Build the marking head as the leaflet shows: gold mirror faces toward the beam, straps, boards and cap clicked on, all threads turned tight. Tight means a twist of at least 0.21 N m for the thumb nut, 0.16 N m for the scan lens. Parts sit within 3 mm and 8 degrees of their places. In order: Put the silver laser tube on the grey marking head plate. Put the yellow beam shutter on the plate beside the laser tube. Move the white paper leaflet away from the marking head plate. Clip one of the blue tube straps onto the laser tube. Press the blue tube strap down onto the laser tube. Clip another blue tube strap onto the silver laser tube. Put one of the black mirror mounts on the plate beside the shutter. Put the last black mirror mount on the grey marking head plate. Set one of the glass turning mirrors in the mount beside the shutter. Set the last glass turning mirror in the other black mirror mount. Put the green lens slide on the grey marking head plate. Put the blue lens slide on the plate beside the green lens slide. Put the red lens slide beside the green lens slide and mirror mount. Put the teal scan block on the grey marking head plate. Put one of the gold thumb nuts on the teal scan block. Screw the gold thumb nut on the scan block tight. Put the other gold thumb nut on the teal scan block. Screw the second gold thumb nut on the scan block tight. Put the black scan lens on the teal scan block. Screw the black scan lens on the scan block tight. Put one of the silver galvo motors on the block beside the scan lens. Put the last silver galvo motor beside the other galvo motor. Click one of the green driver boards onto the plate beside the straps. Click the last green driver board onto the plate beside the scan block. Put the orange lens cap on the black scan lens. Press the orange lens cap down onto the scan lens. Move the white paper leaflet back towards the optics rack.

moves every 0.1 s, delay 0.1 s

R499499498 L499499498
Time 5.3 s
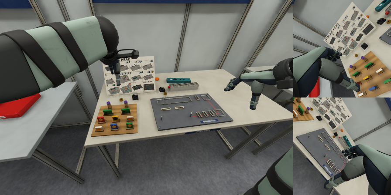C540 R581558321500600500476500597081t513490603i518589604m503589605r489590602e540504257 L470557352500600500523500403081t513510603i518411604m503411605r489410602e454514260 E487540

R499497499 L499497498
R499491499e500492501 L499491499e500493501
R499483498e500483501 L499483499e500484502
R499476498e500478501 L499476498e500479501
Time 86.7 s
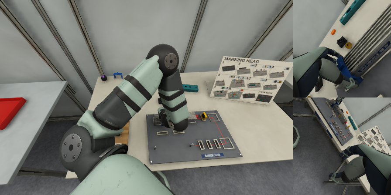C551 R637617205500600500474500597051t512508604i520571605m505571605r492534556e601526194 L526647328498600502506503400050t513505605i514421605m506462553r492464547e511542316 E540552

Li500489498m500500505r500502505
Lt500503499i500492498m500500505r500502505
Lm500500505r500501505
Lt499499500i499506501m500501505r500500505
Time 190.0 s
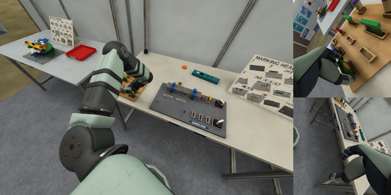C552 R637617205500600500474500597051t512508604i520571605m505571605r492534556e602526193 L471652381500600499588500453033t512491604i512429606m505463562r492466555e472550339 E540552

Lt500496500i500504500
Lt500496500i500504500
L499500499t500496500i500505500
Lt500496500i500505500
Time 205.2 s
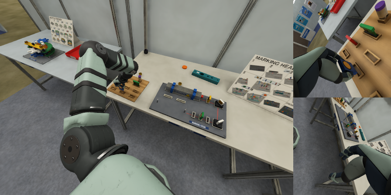C552 R637617205500600500474500597051t512508604i520571605m505571605r492534556e602526193 L451644391500600500588500453020t514483604i513440605m505462552r492464547e453550339 E540552

L507476496500503500500
L523472490500508500500
L538476485500513500500e507483493
L547484481500516500500
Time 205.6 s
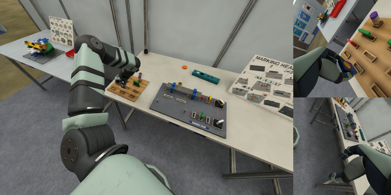C552 R637617205500600500474500597051t512508604i520571605m505571605r492534556e602526193 L458636388500600500584500446020t514483604i513440605m505462552r492464547e453544336 E540552

L551491479500517500500
L554496476500519500500
L556499473500520500500
L556501472500520499500
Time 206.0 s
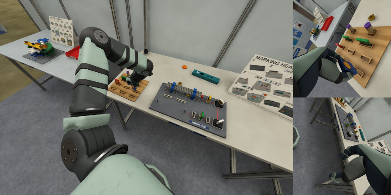C552 R637616205500600500474500597051t512508604i520571605m505571605r492534556e602526193 L480632379499600500567500426020t514483604i513440605m505462552r492464547e460538334 E540552

L556502473500519499500
L556501475500519500500
L558500477500520500500e537500493
L559499478499520499500e534502492
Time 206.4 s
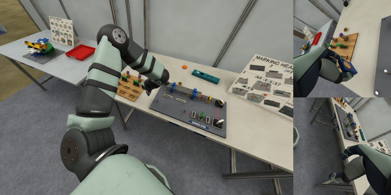C552 R637617205500600500474500597051t512508604i520571605m505571605r492534556e602526194 L505633368499600500543501410020t514483604i513440605m505462552r492464547e475536332 E540552

L560499478499520499500e535502490
L559498477500519499500e535502487
L557498475500519499500e534503486
L555500474500520500500e532504485
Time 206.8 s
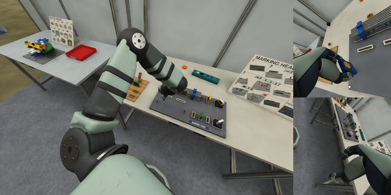C552 R637617205500600500474500597051t512508604i520571605m505571605r492534556e602526193 L531632359500600500516500401020t514483604i513440605m505462552r492464547e490536327 E540552

L553501474500520500500e530506485
L553501474500519499500
L554501474500519499500
L552503477500519499500
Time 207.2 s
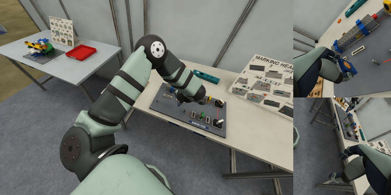C551 R637617205500600500474500597051t512508604i520571605m505571605r492534556e601526194 L554633348500600500487500401020t514483604i513440605m505462552r492464547e502538321 E540552

L549507481500518499500
L542515483500515499500
L534522486500512500500
L519522492500507500500
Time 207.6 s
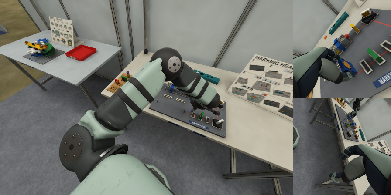C551 R636617206500600500474500597051t512508604i520571605m505571605r492534556e601526194 L574638340500600500463500407020t514483604i513440605m505462552r492464547e513543315 E540552

L506518497
L500510499
L498503500500500499500
L498499500
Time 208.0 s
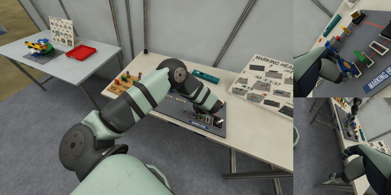C552 R636617205500600500474500597051t512508604i520571605m505571605r492534556e601526194 L578645338500600500460500409020t514483604i513440605m505462552r492464547e518550313 E540552

hold
hold
hold
L498499501
hold
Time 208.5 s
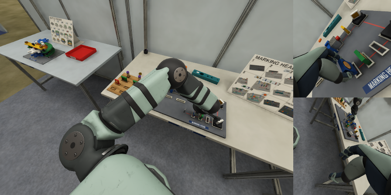C551 R636617205500600500474500597051t512508604i520571605m505571605r492534556e601526194 L578645338500600500459500409020t514483604i513440605m505462552r492464547e518550313 E540552

hold
hold
L498500499500502500500
L498501499500504500500
L498504500
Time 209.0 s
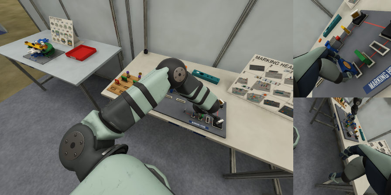C551 R636617205500600500474500597051t512508604i520571605m505571605r492534556e601526194 L578645338500600500459500409020t514483604i513440605m505462552r492464547e517550313 E540552

L499508500
L499512500t500487497r500499500
L499512500
L499507500
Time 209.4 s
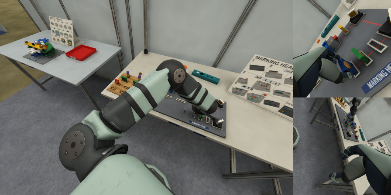C551 R636617205500600500474500597051t512508604i520571605m505571605r492534556e601526194 L578648338500600500456500410020t514483604i513440605m505462552r492464547e518552314 E540552

hold
hold
hold
L498499499t500493499i500507499
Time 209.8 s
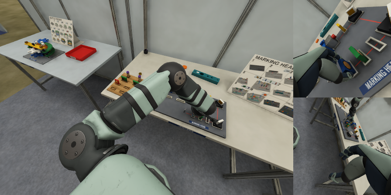C551 R636617205500600500474500597051t512508604i520571605m505571605r492534556e601526194 L578650338500600500456500410020t513483604i513440605m505462552r492463547e518554314 E540552

Lt500501500i500501500
Li500499500
Lt500501500
Li500499500
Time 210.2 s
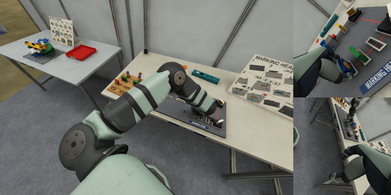C551 R636617205500600500474500597051t512508604i520571605m505571605r492534556e601526194 L578650338500600500456500410022t513485604i513438606m505462552r492463547e518554314 E540552

L498498499t500501500
L499491499t500505500i501495500
L498482500t500508500i501490500m500501504r500501504
L491473504500498500500i500492500m500501505r500503505
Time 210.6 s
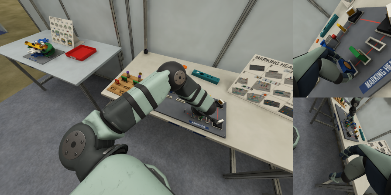C551 R636617205500600500474500597051t512508604i520571605m505571605r492534556e601526194 L578649338500600500456500410025t513486604i513436606m505462552r492463547e518553313 E540552

L482469509500494500500m500500505r500502506
L470476517500490500500t499502500m500500505r500501504
L460488522500488500500i499500500m500500505r500500503
L453495525500487500500e476493519
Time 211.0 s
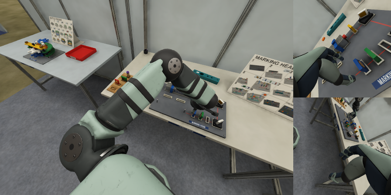C551 R636617206500600500474500597051t512508604i520571605m505571605r492534556e601526194 L571638342500600500464500407035t513493604i513428606m505463558r492466553e512544316 E540552

L450496526500485500500r500500501
L448497528500484500500
L446498530500483500500
L443500531500482500500
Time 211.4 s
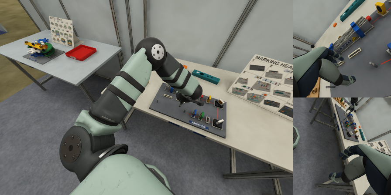C552 R636617205500600500474500597051t512508604i520571605m505571605r492534556e601526194 L551636353500600500484500401035t512493604i512428606m505463562r492466555e501540323 E540552

L440501532500482500500
L440500534500482501500
L440499534500481501500e466503515
L441499532500481500500
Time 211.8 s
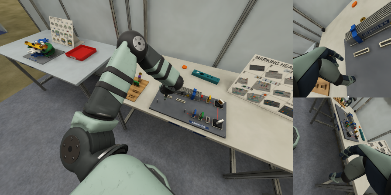C552 R637617205500600500474500597051t512508604i520571605m505571605r492534556e601526194 L527637367500600500511500401035t512493604i512428606m505463562r492466555e487539330 E540552

L442500529500482500500
L442499529500482500500
L440497530500482500500
L439495532500482500500
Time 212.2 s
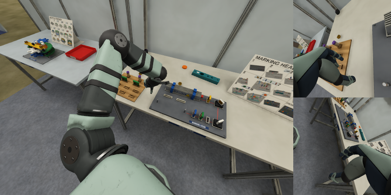C552 R637617205500600500474500597051t512508604i520571605m505571605r492534556e602526193 L503636380500600500537500407035t512493604i512428606m505463562r492466555e473540335 E540552

L438496532500482500500
L440497532501482500500
L442499531501482501500
L446501529500483501500
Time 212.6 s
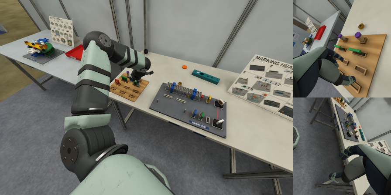C552 R637617205500600500474500597051t512508604i520571605m505571605r492534556e602526193 L477635393501600500560499420035t512493604i512428606m505463562r492466555e460542336 E540552

L452502526500485500500
L459501522501487500500
L465502517500489500500
L468502515500490500500
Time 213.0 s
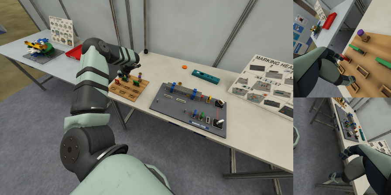C552 R637617205500600500474500597051t512508604i520571605m505571605r492534556e602526193 L457636405500600500577500436035t512493604i512428606m505463562r492466555e456548338 E540552

L469501515501491500500
L469501514501491500500
L471502513500491500500
L480508508500494501500
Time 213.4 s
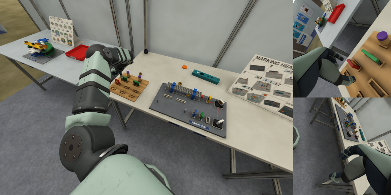C552 R637617205500600500474500597051t512508604i520571605m505571605r492534556e602526193 L443637411501600500585500447035t512493604i512428606m505463562r492466555e456554340 E540552

L490513504500497501500
L496510501
hold
hold
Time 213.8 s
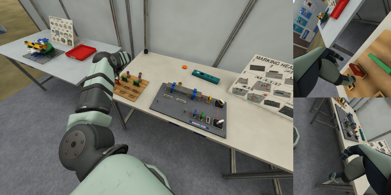C552 R637617205500600500474500597051t512508604i520571605m505571605r492534556e602526193 L438641414500600499588500453035t512493604i512428606m505463562r492466555e459561342 E540552

hold
hold
hold
L500500498
hold
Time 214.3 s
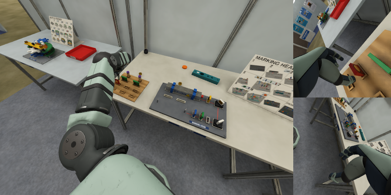C552 R637617205500600500474500597051t512508604i520571605m505571605r492534556e602526193 L438641414500600500588500453035t512493604i512428606m505463562r492466555e459561342 E540552

L500499498
hold
hold
L500510500500499500500
L500520500501498500500
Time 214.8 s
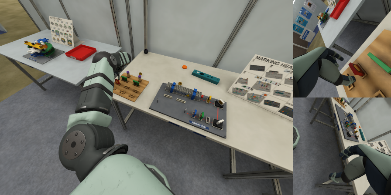C552 R637617205500600500474500597051t512508604i520571605m505571605r492534556e602526193 L438641414500600500588500453035t512493604i512428606m505463562r492466555e458561342 E540552

L500524500
L500521500
L500513499
L500504499500500499500
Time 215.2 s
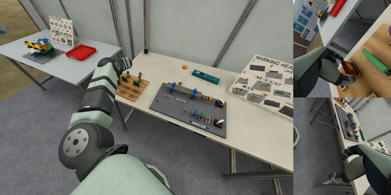C552 R637617205500600500474500597051t512508604i520571605m505571605r492534556e602526193 L438650414500600500589501454035t512493604i512428606m505463562r492466555e461568343 E540552

hold
hold
Lt500498500
Lt500495500i500504500
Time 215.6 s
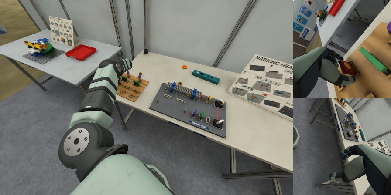C552 R637617205500600500474500597051t512508604i520571605m505571605r492534556e602526193 L438651415500600500589500454035t512493604i512428606m505463562r492466555e461569343 E540552

Lt500495500
Lt500495500
Lt500496500i500504500
Lt500496500i500505500
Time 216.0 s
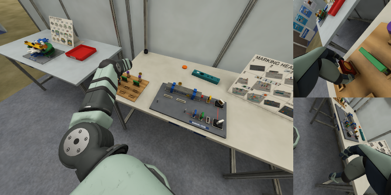C552 R637617205500600500474500597051t512508604i520571605m505571605r492534556e602526193 L438651414500600500589500454028t512488604i512432606m505463562r492466555e461569343 E540552

Lt500496500i500505500
Lt500496500i500506500
Lt500496500i500506500
Lt500501500i500502499
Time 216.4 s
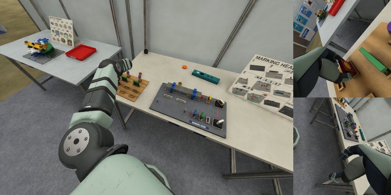C552 R637617205500600500474500597051t512508604i520571605m505571605r492534556e602526193 L438651414500600500589500454021t513484604i512438606m505463562r492466555e461569343 E540552

Lt500495499i501507498
Lt501489498i502511497m500500497r500500498
Lt501484497i502514497
Lt501485497r500500497
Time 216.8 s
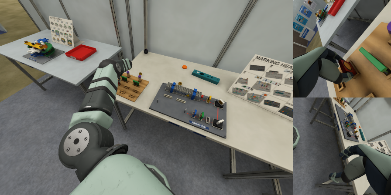C552 R637617205500600500474500597051t512508604i520571605m505571605r492534556e602526193 L438651414500600500589500454020t513484604i513440605m505463560r492466554e461569343 E540552

Lm500500497
L499494499r500500498
L500488499m500500497r500500498
L500478499
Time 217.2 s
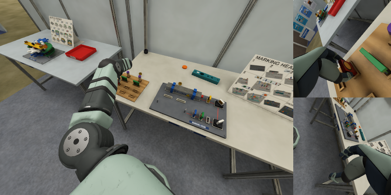C552 R637617205500600500474500597051t512508604i520571605m505571605r492534556e602526193 L438650415500600500589500454019t513483604i513440605m505463557r492466551e461569343 E540552

L500469499m500500498r500500498
L500465499
L500466500m500500498r500499498
L499472499
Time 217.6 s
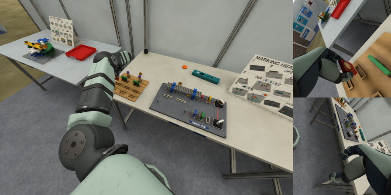C552 R637617205500600500474500597051t512508604i520571605m505571605r492534556e602526193 L439638415500600500589500454019t513483604i513440605m505463555r492466549e459561342 E540552

L500480498
L500490498t502486497m500499499r500499499
L499496499
hold
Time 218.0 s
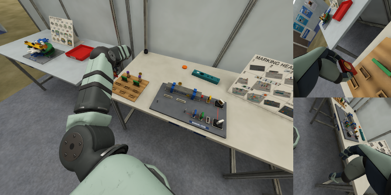C552 R637617205500600500474500597051t512508604i520571605m505571605r492534556e602526193 L439631415500600500589500454020t513483604i513440605m505462553r492465548e459555341 E540552

hold
hold
B502502494
B505506484
B509510472
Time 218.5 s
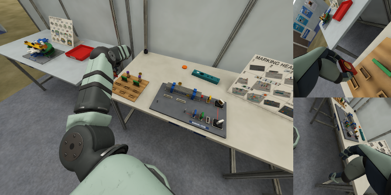C552 R637617205500600500474500597051t512508604i520571605m505571605r492534556e602526194 L438631415500600500589500454020t513483604i513440605m505462553r492464547e459556341 E540552

B513513460
B517516450
B520519441
B522522434
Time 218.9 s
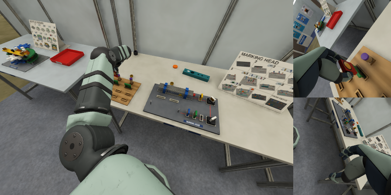C551 R637617206500600500474500597051t512508604i520571605m505571605r492534556e602526194 L439631415500600500589500454020t513483604i513440605m505462553r492464547e459556341 E540552

B524524428
B525525423
B526525421
B527525420
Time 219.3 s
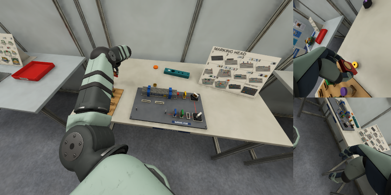C552 R637617205500600500474500597051t512508604i520571605m505571605r492534556e602526193 L439631415500600500589500454020t513483604i513440605m505462553r492464547e459556341 E540552

B527525421
B525524424
L500499498 B523523430
B521521436
